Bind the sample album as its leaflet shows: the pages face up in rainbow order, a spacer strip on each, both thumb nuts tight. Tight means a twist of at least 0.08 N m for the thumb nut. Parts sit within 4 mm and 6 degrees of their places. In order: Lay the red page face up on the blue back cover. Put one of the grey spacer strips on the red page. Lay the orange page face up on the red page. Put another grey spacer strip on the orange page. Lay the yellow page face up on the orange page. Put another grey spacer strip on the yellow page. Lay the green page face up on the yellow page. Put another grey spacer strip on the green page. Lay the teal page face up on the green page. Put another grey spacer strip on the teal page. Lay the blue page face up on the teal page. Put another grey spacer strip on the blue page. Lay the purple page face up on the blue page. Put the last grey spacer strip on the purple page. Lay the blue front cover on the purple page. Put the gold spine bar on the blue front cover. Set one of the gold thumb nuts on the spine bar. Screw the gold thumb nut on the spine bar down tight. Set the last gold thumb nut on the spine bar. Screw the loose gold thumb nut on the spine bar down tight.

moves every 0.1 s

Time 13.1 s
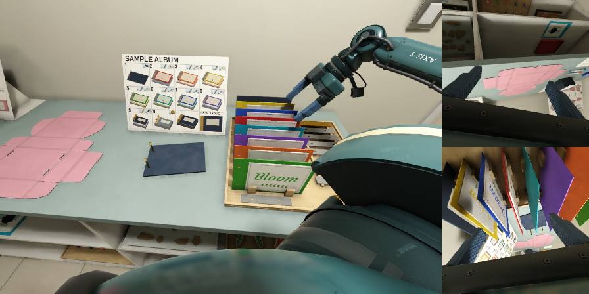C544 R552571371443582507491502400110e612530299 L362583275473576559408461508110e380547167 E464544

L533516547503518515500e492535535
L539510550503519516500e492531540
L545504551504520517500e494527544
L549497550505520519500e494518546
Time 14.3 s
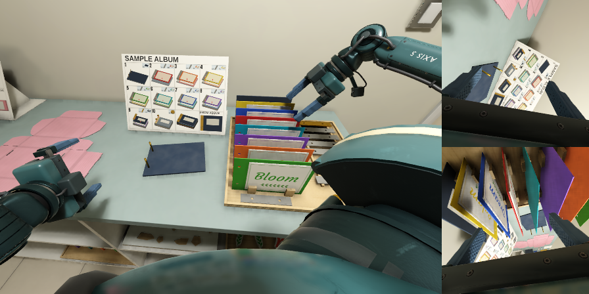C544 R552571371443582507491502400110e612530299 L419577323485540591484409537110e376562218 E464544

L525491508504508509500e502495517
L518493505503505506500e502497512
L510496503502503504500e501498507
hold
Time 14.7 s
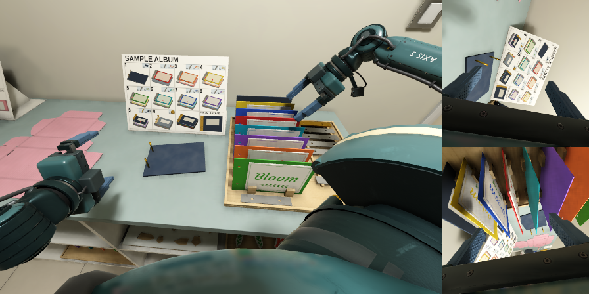C544 R552571371442582507491502400110e612530299 L427574325489534594496406534110e377561224 E464544

L501500500
hold
hold
R500500500500500500460 L500500500500500500460
R500500500500500500460 L500500500500500500460
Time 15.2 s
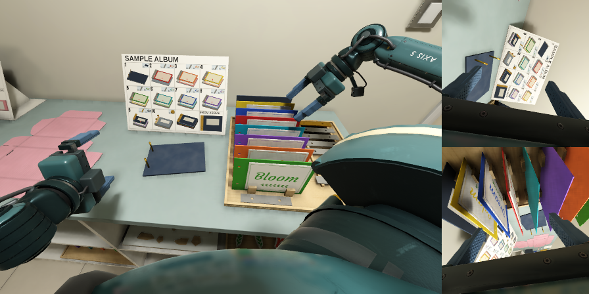C544 R552570371442582507491502400107e612530299 L428574325490534594497406533107e377561224 E464544

R500500500500500500460 L500500500500500500460
R500500500500500500460 L500500500500500500460
R500500500500500500460 L500500500500500500460
R500500500500500500460 L500500500500500500460
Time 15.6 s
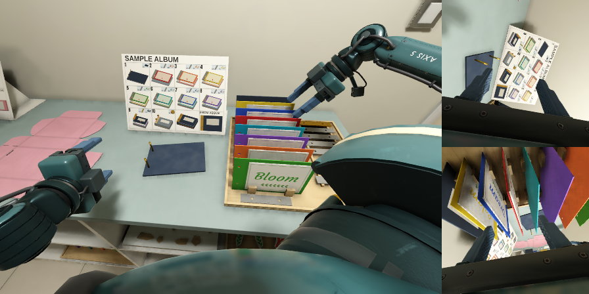C544 R552570371442582507491502400071e612530299 L428574325490534594497406533071e377561224 E464544

R500500500500500500460 L500500500500500500460
R500500500500500500462 L500500500500500500464
hold
hold
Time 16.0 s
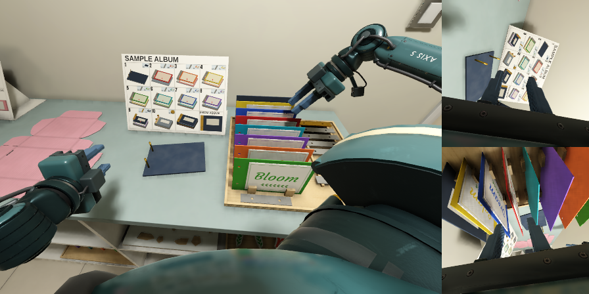C544 R552570371442582507491502400035e612530299 L428574325490534594497406533035e377561224 E464544

hold
hold
R500501500
R501510500
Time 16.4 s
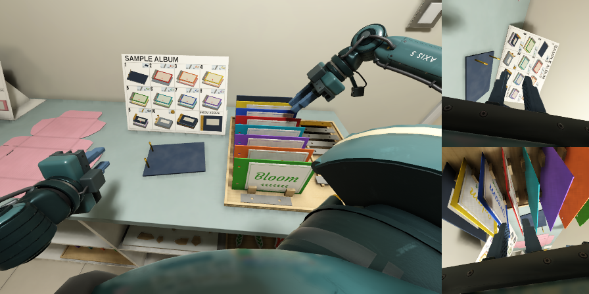C544 R552571371442582507491502400024e612530299 L428574325490534594497406533026e377561224 E464544

R502521500500500500496
R503528500
R503529500
R503523499
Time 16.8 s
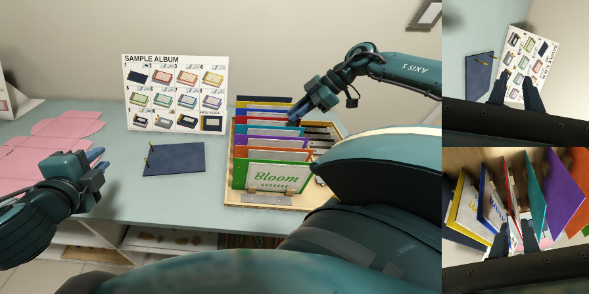C544 R553581371442581507492502400020e612530299 L428574325490534594497406533026e377561224 E464544

R502515499
R501507500
R500504500
hold
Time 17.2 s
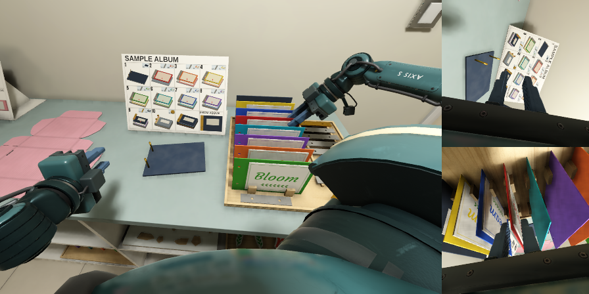C544 R554585371442581507491502400020e612530299 L428574325490534594497406533026e377561224 E464544

hold
R500500500500500499480
hold
R500500500500500500500
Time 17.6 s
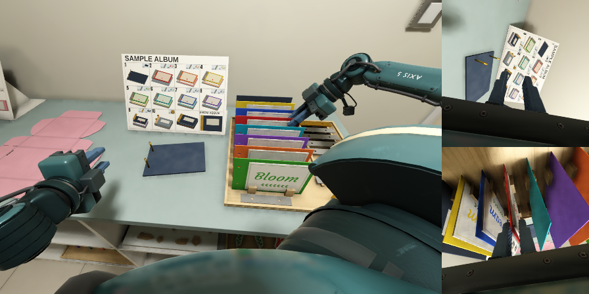C544 R554585371443582507491502400009e612530299 L428574325490534594497406533026e377561224 E464544

hold
hold
hold
R500498501
R500487501
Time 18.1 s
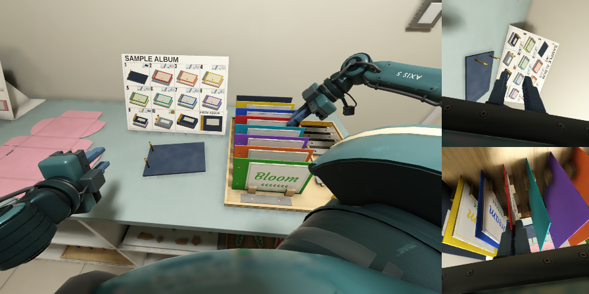C544 R554585371443582506492502400003e612530299 L428574325490534594497406533026e377561224 E464544

R500473501
R501460501
R502451501
R501447500
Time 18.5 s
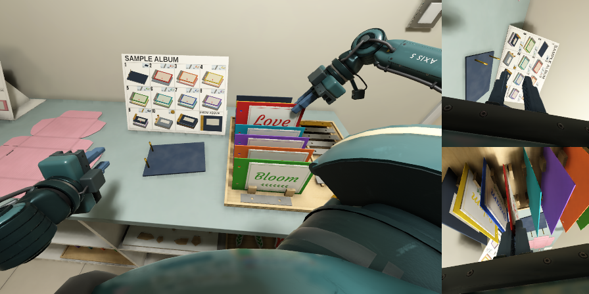C544 R554570371443582507491502400003e612529298 L428574325490534594497406533026e377561224 E464544

R501445499
R500445500e494504515
R499447500499500501500e491506521
R488463500494500501500
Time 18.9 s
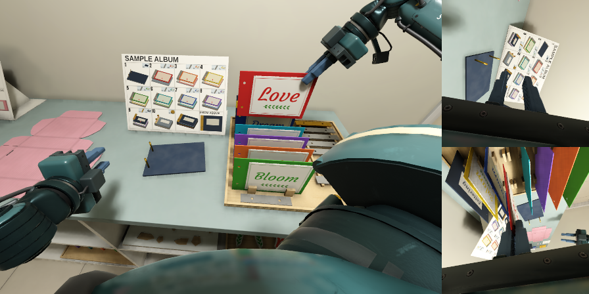C544 R554547371443582506491502400003e610530303 L428574325490534594497406533026e377561224 E464544

R475482500488499501500
R465499500483499501500
R461509500482500501500
R460512499482500502500
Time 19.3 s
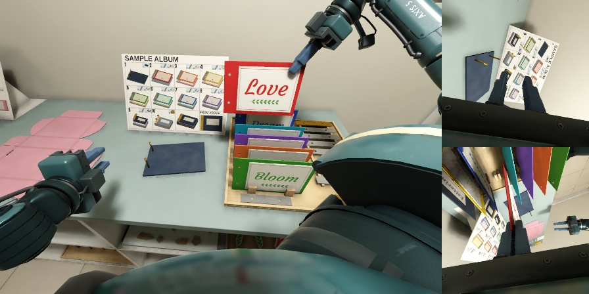C544 R541544371442581489492480402003e602533317 L428574325490534594497406533026e377561224 E464544

R460512499481500502500
R461512500481500502500 L503500503504501500500
R462512500481500501500 L506501506509502500500
R462511500482500502500 L509502508514503500500
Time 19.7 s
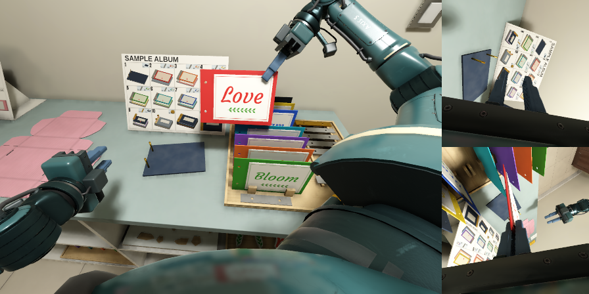C544 R525549371440573467493454411003e591537329 L429574327491528596497404528026e378563224 E464544

R461511500482499502500 L511502510517503500500
R461513499482499502500 L513501510518504500500
R462514499481500501500 L513500510518504500500
R463512500481500501500e469508516 L513501509519504501500
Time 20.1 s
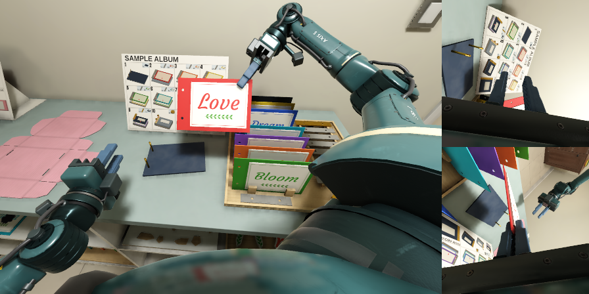C544 R509554370439560448495432427003e578542338 L434575331496503600498400503026e383575222 E464544

R463510501481500502500 L513501509519504501500
R463510501482500502500 L513502509519504501500e523529498
R464512500482500501500 L513501508518503500500
R468510499484500501500 L512502507516503500500
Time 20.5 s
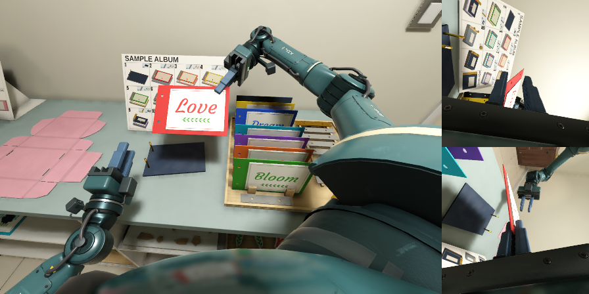C544 R493558371438542434497414448003e564546343 L439576335501477597498403477026e393588221 E464544

R473508499487500501500 L510501505513503501500
R481505500491500501500 L507500503509502501500
R489502501495500501500 L505499502506501500500
R494500501497500500500
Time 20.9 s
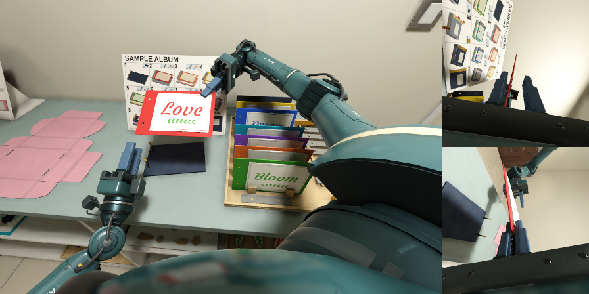C544 R485561371438532428498408461003e554549345 L443576336504463593497407463026e398592223 E464544

R497500500498500500500 L501499501502500500500
R498500500
hold
hold
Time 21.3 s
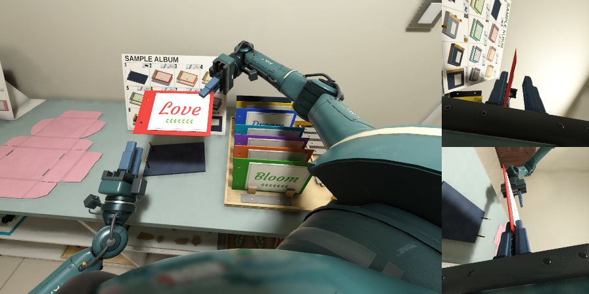C544 R484561371438530428498407463003e553549346 L443576337504462592497408462026e398592224 E464544

hold
L501496510500500500493
L501492521500501500488
L501490525
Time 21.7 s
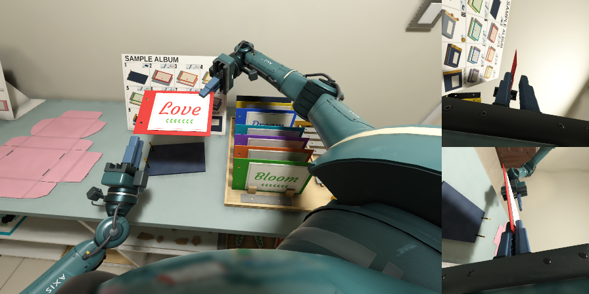C544 R484561371438531428498407463003e553549346 L443574342505461592497408462014e399591227 E464544

L501492522
L501495515
L500497509
L499499505
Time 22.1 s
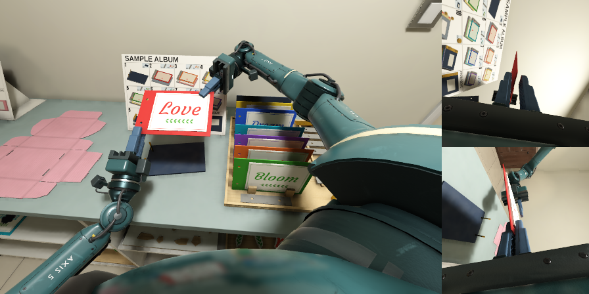C544 R484561371438531428498407463003e553549346 L443572348505461592497408462014e401590233 E464544

L499500503501500500503
L500500501
L501500500500500500495
hold
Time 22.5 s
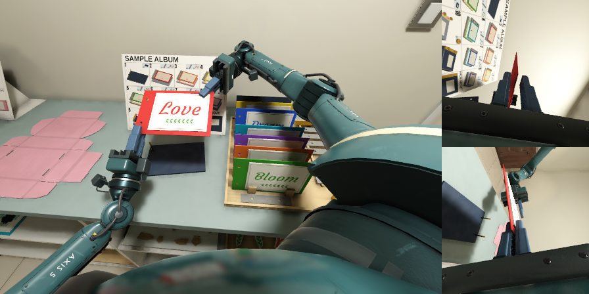C544 R484561371438531428498407463003e553549346 L443572349505461592497408461013e401590234 E464544

L500500500500500499483
hold
L500500500500500500500
hold
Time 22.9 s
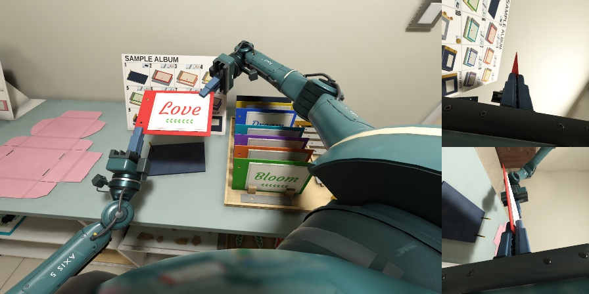C544 R484561371438530428498407463003e553549346 L443572349505461592496408461001e401590234 E464544

R500500500500500500515
hold
hold
hold
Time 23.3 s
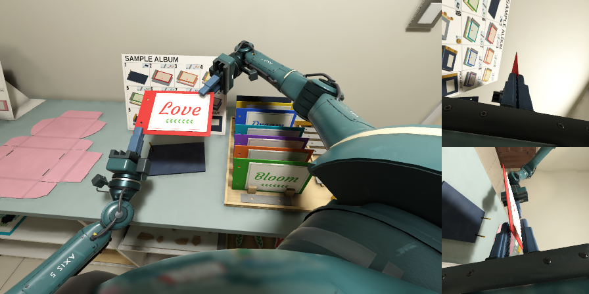C544 R484561371438531428498407463018e553549346 L443572349505461592497408461001e401590234 E464544

R508499501500500500507
R521497504
R534498508503500500505
R541502511507500498500
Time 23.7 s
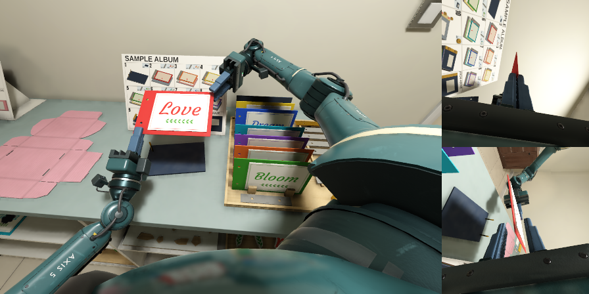C544 R494560373438533429498408460030e557548345 L443572348505461592497408461001e401590234 E464544

R543506513512501496500 L499503500498499501500
R539511515516501495500 L498509499494498502500
R537514515518501495500 L496516498489496503500
R536515514519500494500 L493522499485494504500e496499494
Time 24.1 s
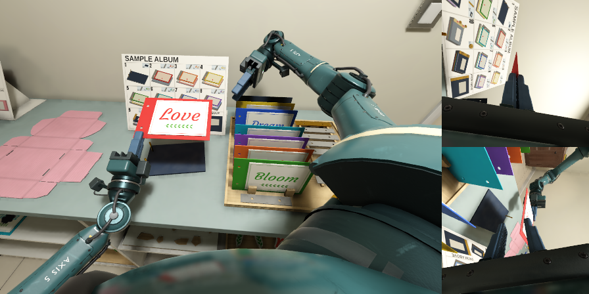C544 R510565379440552440491420440030e566545343 L442577348502472596501404472001e401591232 E464544

R539513513519500494500 L492525499484493504500e493495498
R541511513518499493500 L493526499483493505500e491491502
R543509513518498492500 L493527498483493505500e492491504
R543508513518498491500 L493526498483493505500
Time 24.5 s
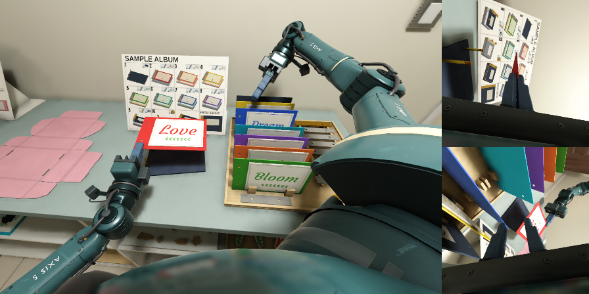C544 R528570385448573455485440421030e576542339 L439588348493496600510401497001e398588232 E464544

R546507513517497491500 L494528498485494504500
R549506512516497490500 L496528499490497502500
R551504510515496490500 L497526499495498501500
R552502508515495489500 L498518499498499500500
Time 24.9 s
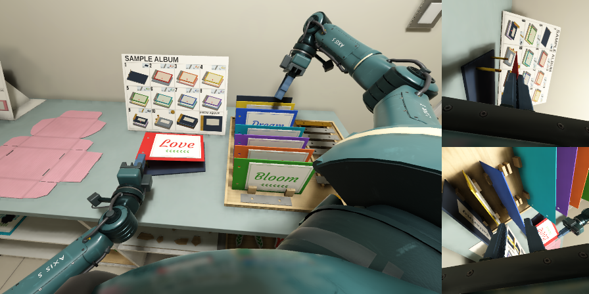C544 R549572389461587472482463409030e584539334 L437599347488509599514401510001e398587233 E464544

R552500507515495488500 L500510500
R554500506514495487500 L500505500
R556501503512494486500 L500503500
R557502501511494485500
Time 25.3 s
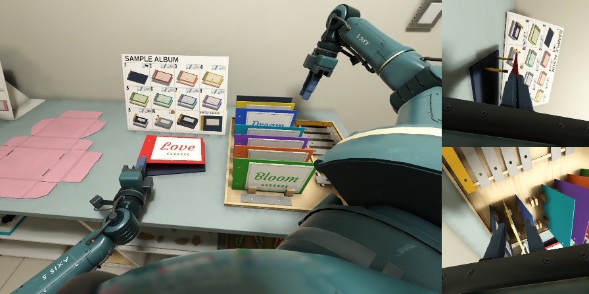C544 R572572391480597487485484402030e593536328 L437601347488509599513401510001e399589232 E464544

R556507499511494486504
R554515498509494487500
R546527498507495489503
R533539499504497493500
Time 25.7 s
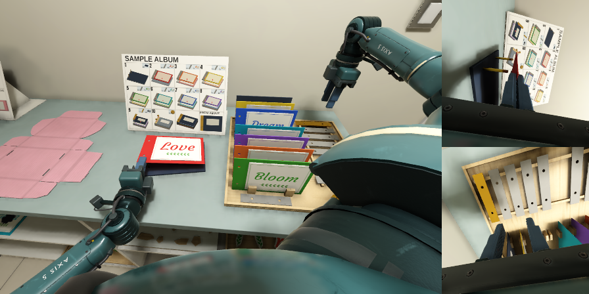C544 R593580391498600499491498400037e601534319 L437601347488509599513401510001e399589232 E464544

R522544499502499497503
R514542499
R509533499
R505521499
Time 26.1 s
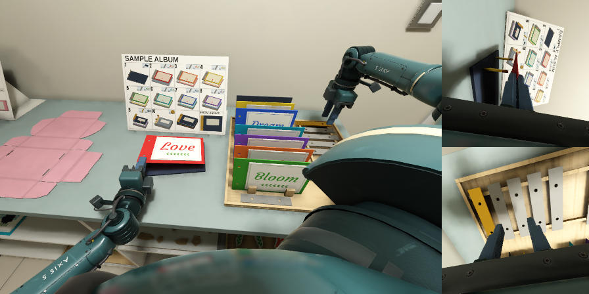C544 R599596390500600499491499400040e603534316 L437601347488509599513401510001e399589232 E464544

R503511499
R501505499
R500502499500500500504
hold
